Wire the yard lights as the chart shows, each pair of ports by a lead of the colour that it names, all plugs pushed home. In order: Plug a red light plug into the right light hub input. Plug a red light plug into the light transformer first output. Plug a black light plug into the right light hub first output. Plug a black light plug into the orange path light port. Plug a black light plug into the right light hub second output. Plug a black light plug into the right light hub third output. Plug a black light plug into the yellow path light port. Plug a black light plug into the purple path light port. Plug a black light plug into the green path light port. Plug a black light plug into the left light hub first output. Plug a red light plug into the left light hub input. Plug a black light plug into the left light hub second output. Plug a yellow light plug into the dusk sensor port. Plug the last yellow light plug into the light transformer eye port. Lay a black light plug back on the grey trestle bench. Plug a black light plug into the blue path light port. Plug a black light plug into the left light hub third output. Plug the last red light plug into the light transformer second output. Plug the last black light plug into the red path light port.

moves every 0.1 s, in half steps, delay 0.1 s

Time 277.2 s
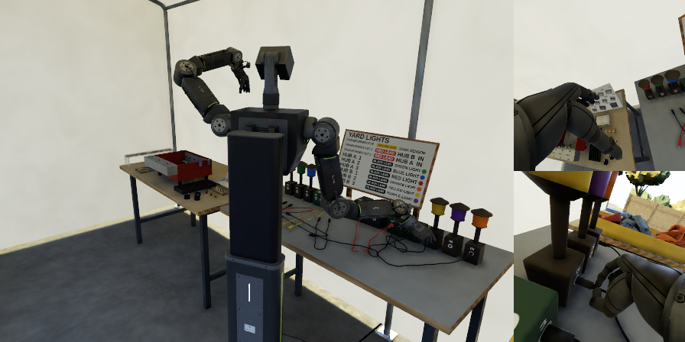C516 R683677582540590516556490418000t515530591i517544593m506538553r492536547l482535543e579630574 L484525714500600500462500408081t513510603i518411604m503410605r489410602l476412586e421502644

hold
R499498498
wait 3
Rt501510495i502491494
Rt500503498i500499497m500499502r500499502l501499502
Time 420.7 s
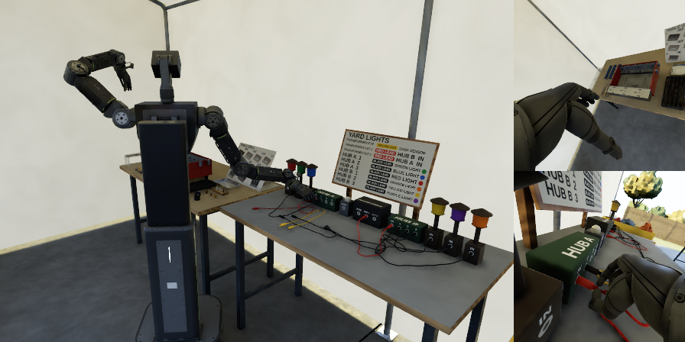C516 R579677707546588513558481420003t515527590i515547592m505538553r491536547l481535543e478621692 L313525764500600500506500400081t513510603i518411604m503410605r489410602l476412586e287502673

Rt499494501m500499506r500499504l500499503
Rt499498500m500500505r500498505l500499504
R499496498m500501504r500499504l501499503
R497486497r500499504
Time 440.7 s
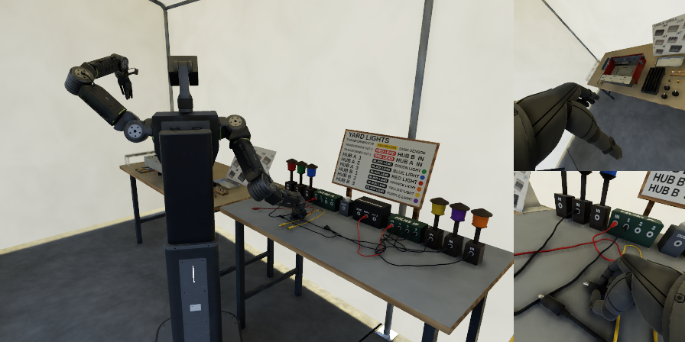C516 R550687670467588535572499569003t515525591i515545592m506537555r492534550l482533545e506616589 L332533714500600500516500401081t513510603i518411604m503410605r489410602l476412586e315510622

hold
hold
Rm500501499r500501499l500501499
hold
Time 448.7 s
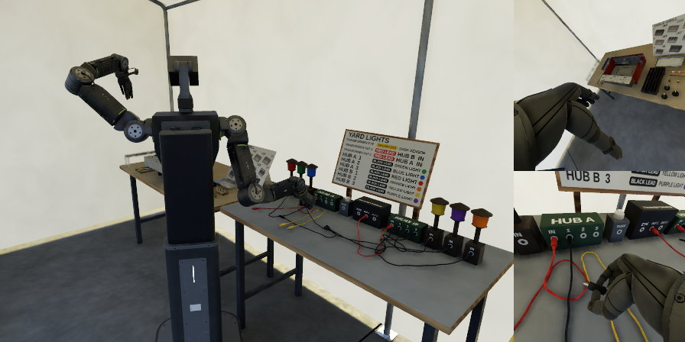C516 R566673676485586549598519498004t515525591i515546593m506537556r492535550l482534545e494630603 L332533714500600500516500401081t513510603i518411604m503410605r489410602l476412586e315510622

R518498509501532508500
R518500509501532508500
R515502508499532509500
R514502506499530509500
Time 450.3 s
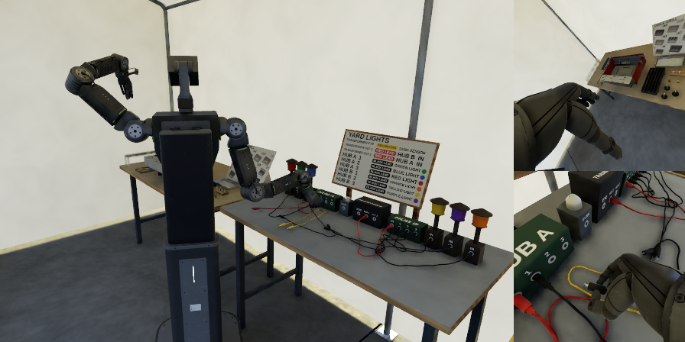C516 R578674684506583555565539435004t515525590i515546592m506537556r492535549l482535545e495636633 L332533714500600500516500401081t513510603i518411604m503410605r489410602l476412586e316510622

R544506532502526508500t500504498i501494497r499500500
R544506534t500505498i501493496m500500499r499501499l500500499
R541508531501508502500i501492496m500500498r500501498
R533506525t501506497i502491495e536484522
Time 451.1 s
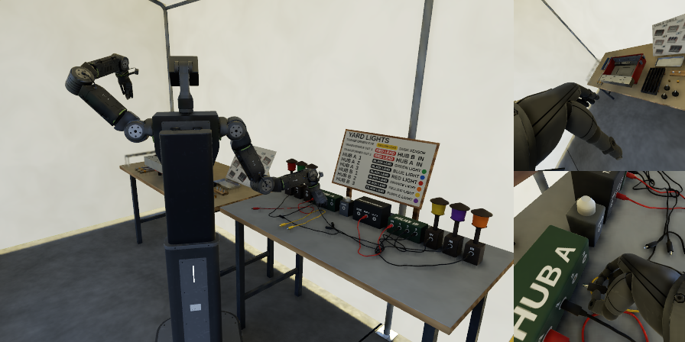C516 R590677693510583555553543427004t514525591i517546593m506538553r491536547l482535543e507631647 L332533714500600500516500401081t513510603i518411604m503410605r489410602l476412586e316510621

Rm500499502r500499501l500500501
Rt501503498r500499502
Rm500499502l501499502
hold
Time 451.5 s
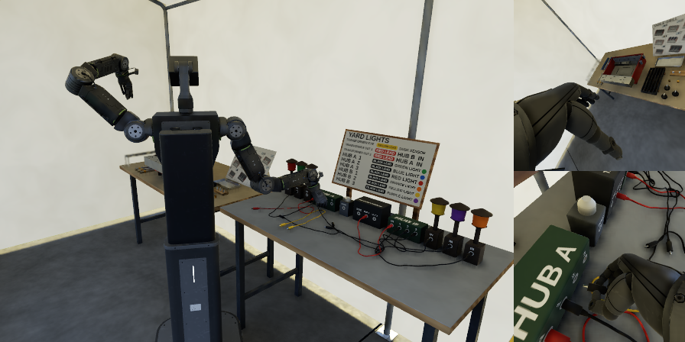C516 R590677693510583555553543427004t514525591i515546593m506537555r492535549l482535544e507631647 L332533714500600500516500401081t513510603i518411604m503410605r489410602l476412586e316510622

hold
hold
hold
hold
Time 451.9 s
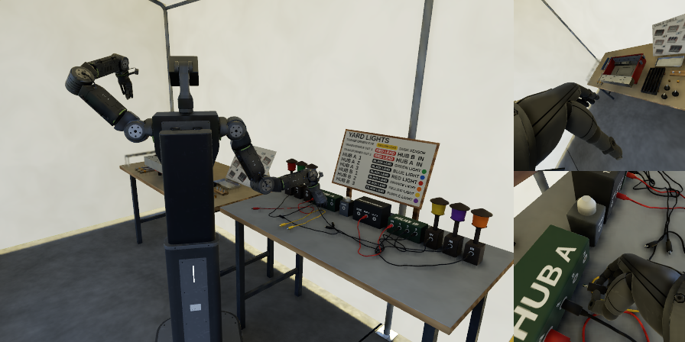C516 R590677693510583555553543427003t514525591i515546593m506537556r492535549l482534545e507631647 L332533714500600500516500401081t513510603i518411604m503410605r489410602l476412586e316510622

hold
hold
hold
hold
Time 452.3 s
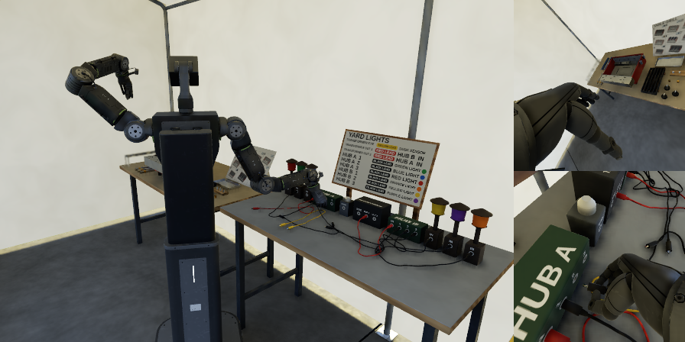C516 R590677693510583555553543427003t515525591i515546593m506537556r492535549l482534545e507631647 L332533714500600500516500401081t513510603i518411604m503410605r489410602l476412586e316510622

hold
hold
hold
hold
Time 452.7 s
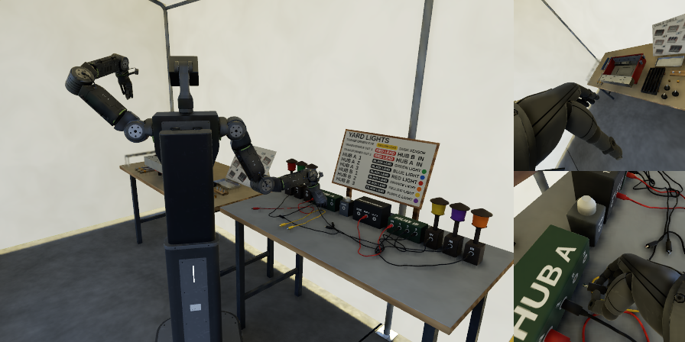C516 R590677693510583555553543427003t515525591i515546593m506537556r492535549l482534545e507631647 L332533714500600500516500401081t513510603i518411604m503410605r489410602l476412586e316510622

hold
hold
hold
hold
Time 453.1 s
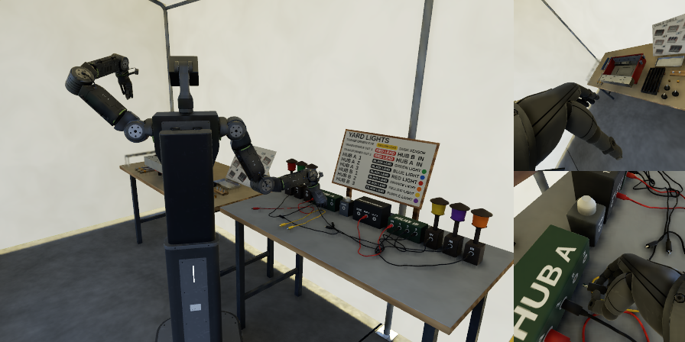C516 R590677693510583555553543427003t515525591i515546593m506537556r492535549l482534545e507631647 L332533714500600500516500401081t513510603i518411604m503410605r489410602l476412586e316510622

hold
hold
hold
hold
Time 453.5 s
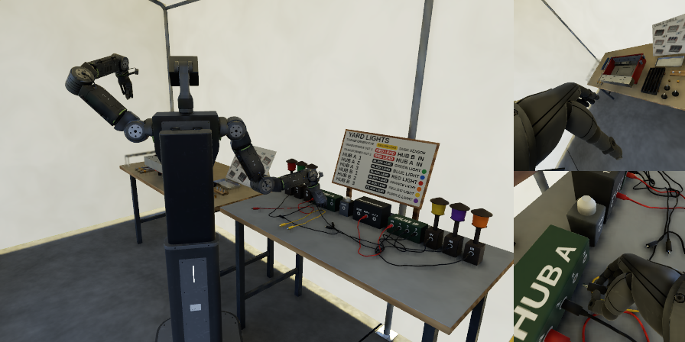C516 R590677693510583555553543427003t515525591i515546593m506537556r492535549l482534545e507631647 L332533714500600500516500401081t513510603i518411604m503410605r489410602l476412586e316510622

hold
hold
hold
hold
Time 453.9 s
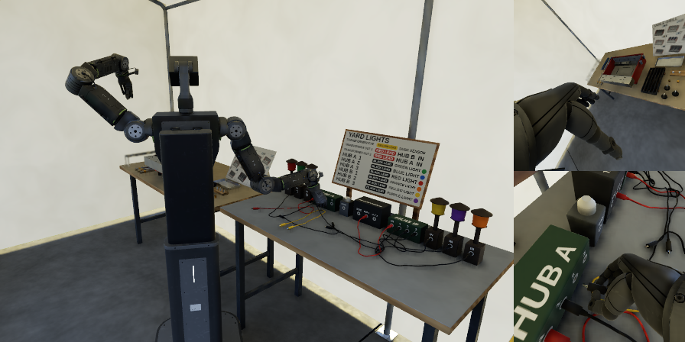C516 R590677693510583555553543427003t515525591i515546593m506537556r492535549l482534545e507631647 L332533714500600500516500401081t513510603i518411604m503410605r489410602l476412586e316510622

hold
hold
hold
hold
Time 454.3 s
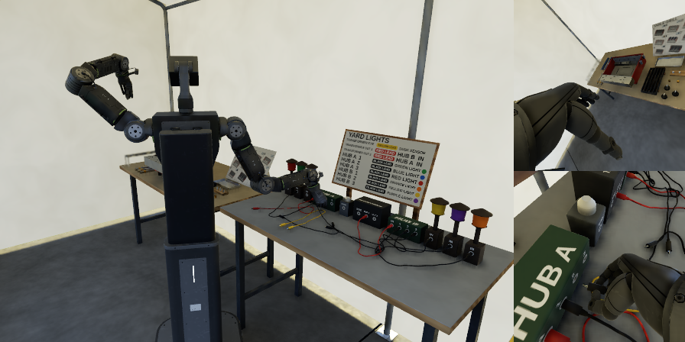C516 R590677693510583555553543427003t515525591i515546593m506537556r492535549l482534545e507631647 L332533714500600500516500401081t513510603i518411604m503410605r489410602l476412586e316510622

hold
hold
hold
hold
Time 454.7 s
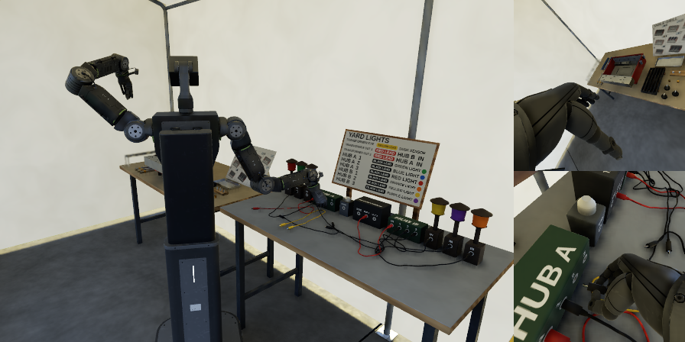C516 R590677693510583555553543427003t515525591i515546593m506537556r492535549l482534545e507631647 L332533714500600500516500401081t513510603i518411604m503410605r489410602l476412586e316510622

hold
hold
hold
hold
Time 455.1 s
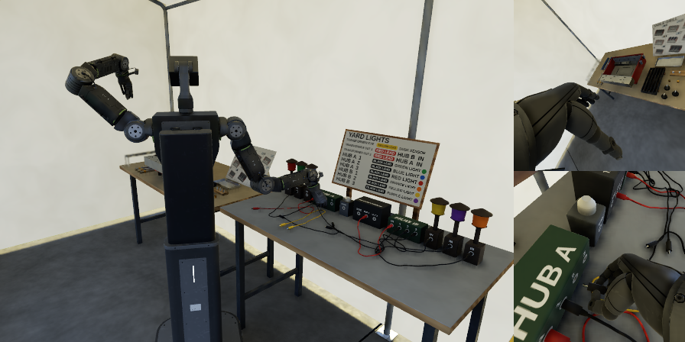C516 R590677693510583555553543427003t515525591i515546593m506537556r492535549l482534545e507631647 L332533714500600500516500401081t513510603i518411604m503410605r489410602l476412586e316510622

hold
hold
hold
hold
hold
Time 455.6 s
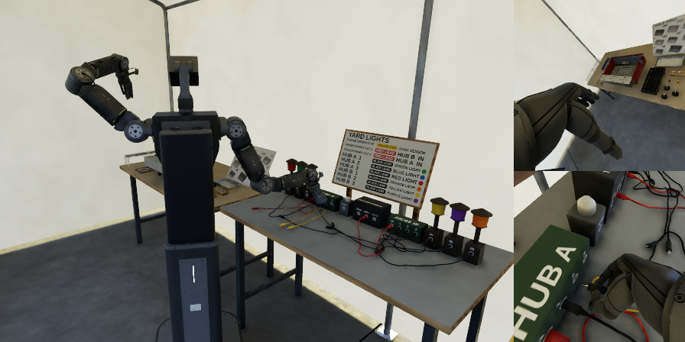C516 R590677693510583555553543427003t515525591i515546593m506537556r492535549l482534545e507631647 L332533714500600500516500401081t513510603i518411604m503410605r489410602l476412586e316510622

hold
hold
hold
hold
hold
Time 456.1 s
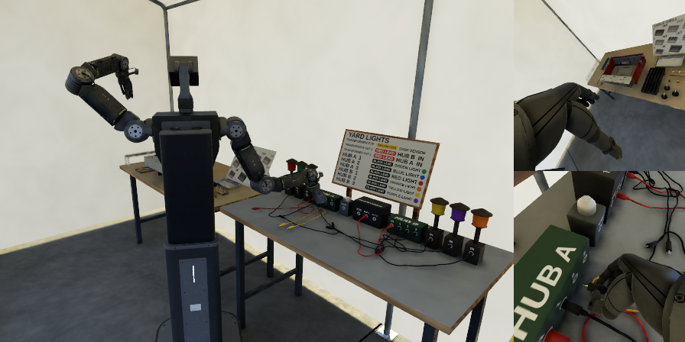C516 R590677693510583555553543427003t515525591i515546593m506537556r492535549l482534545e507631647 L332533714500600500516500401081t513510603i518411604m503410605r489410602l476412586e316510622

hold
hold
hold
hold
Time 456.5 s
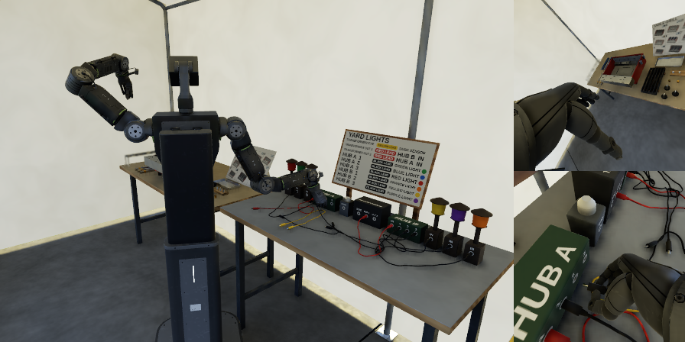C516 R590677693510583555553543427003t515525591i515546593m506537556r492535549l482534545e507631647 L332533714500600500516500401081t513510603i518411604m503410605r489410602l476412586e316510622

hold
hold
hold
hold
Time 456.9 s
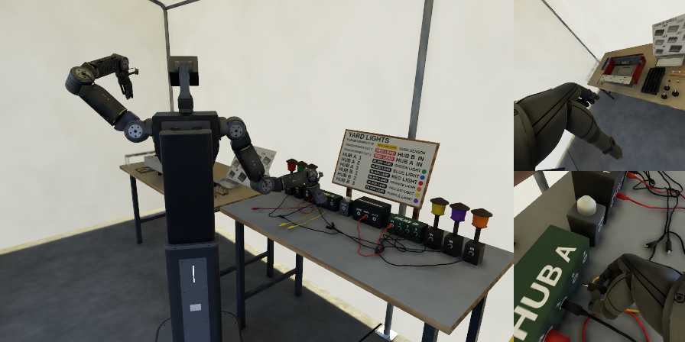C516 R590677693510583555553543427003t515525591i515546593m506537556r492535549l482534545e507631647 L332533714500600500516500401081t513510603i518411604m503410605r489410602l476412586e316510622

hold
hold
hold
hold
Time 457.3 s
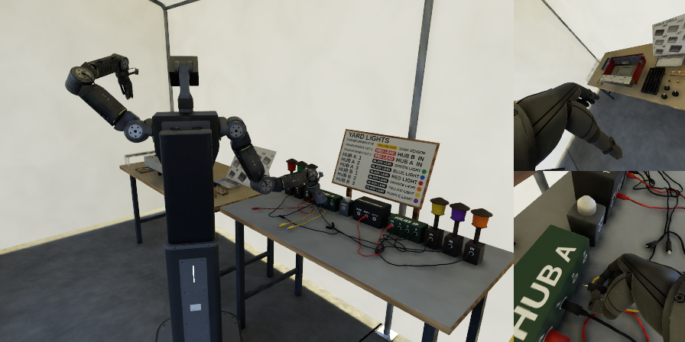C516 R590677693510583555553543427003t515525591i515546593m506537556r492535549l482534545e507631647 L332533714500600500516500401081t513510603i518411604m503410605r489410602l476412586e316510622

hold
hold
hold
hold
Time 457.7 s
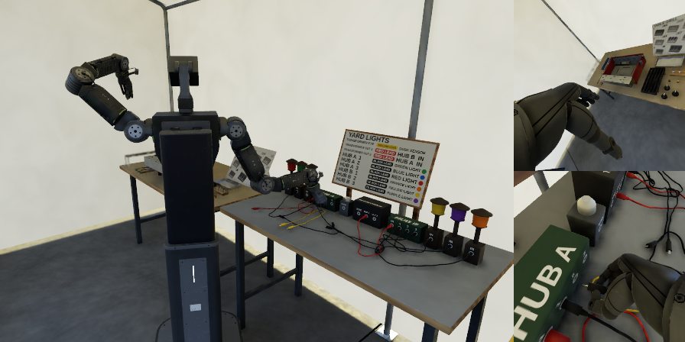C516 R590677693510583555553543427003t515525591i515546593m506537556r492535549l482534545e507631647 L332533714500600500516500401081t513510603i518411604m503410605r489410602l476412586e316510622

hold
R501498497500502500500
R504498501502508499500
R507498502502514499500
